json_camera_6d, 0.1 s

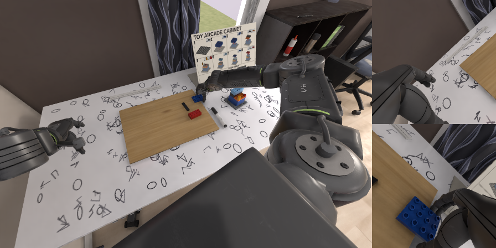R 87 -157 796, 0 58 81, -39 -75 54, 56, tips 12 5 105, 20 73 106, 6 74 106, -8 34 55, -18 32 49. L -335 43 436, -7 44 90, 39 84 -38, 81, tips 12 8 104, 20 -86 105, 5 -87 105, -9 -34 55, -18 -33 50. Base. Head -33 55. Camera 1285, 0 -58 -82
{"right": {"position": [0.087, -0.157, 0.796], "rotation": [-0.920, 0.319, -0.229, -0.393, -0.746, 0.538], "gripper": 0.056, "thumb": [0.012, 0.005, 0.105], "index": [0.020, 0.073, 0.106], "middle": [0.006, 0.074, 0.106], "ring": [-0.008, 0.034, 0.055], "little": [-0.018, 0.032, 0.049]}, "left": {"position": [-0.335, 0.043, 0.436], "rotation": [0.918, -0.324, 0.228, 0.391, 0.838, -0.381], "gripper": 0.081, "thumb": [0.012, 0.008, 0.104], "index": [0.020, -0.086, 0.105], "middle": [0.005, -0.087, 0.105], "ring": [-0.009, -0.034, 0.055], "little": [-0.018, -0.033, 0.050]}, "base": [0.000, 0.000, 0.000], "head": [-0.578, 0.953]}

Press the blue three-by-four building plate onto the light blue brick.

{"right": {"position": [0.086, -0.156, 0.796], "rotation": [-0.920, 0.319, -0.229, -0.392, -0.746, 0.537], "gripper": 0.056, "thumb": [0.013, 0.005, 0.105], "index": [0.020, 0.073, 0.106], "middle": [0.006, 0.074, 0.106], "ring": [-0.008, 0.034, 0.055], "little": [-0.018, 0.033, 0.050]}, "left": {"position": [-0.335, 0.043, 0.436], "rotation": [0.918, -0.325, 0.227, 0.391, 0.838, -0.381], "gripper": 0.081, "thumb": [0.013, 0.008, 0.104], "index": [0.020, -0.085, 0.105], "middle": [0.005, -0.087, 0.105], "ring": [-0.009, -0.034, 0.055], "little": [-0.018, -0.033, 0.050]}, "base": [0.000, 0.000, 0.000], "head": [-0.578, 0.953]}
